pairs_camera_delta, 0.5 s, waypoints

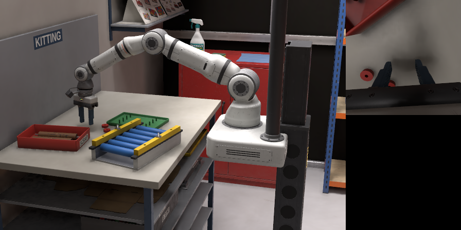R -391 27 2346, -1 95 30, -80 -19 58, 48. Base. Camera 780, 0 -95 -30

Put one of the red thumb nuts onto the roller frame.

position x=+83 y=-11 z=+33 rotation rx=-0.1 ry=-4.3 rz=-1.1 | base forward=+0 left=+0 turn_left=+0.0
